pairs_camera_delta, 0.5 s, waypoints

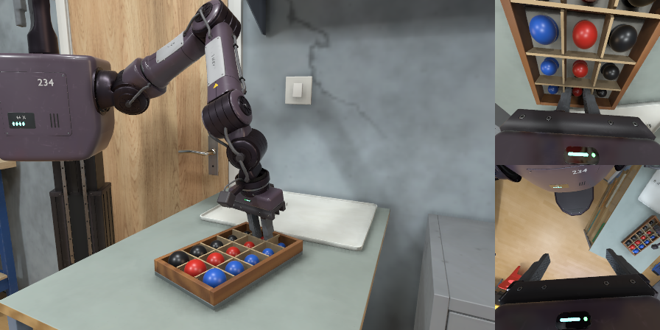R -499 -280 655, -1 98 21, 99 -1 10, 110. L 34 157 742, 16 90 39, -75 -14 64, 22. Base. Camera 336, 1 -98 -21

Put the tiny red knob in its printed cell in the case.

R: position x=+0 y=+0 z=+0 rotation rx=+0.1 ry=+0.0 rz=+0.0 | L: position x=+0 y=-17 z=-4 rotation rx=+0.0 ry=+0.0 rz=+0.0 | base forward=+0 left=+0 turn_left=+0.0
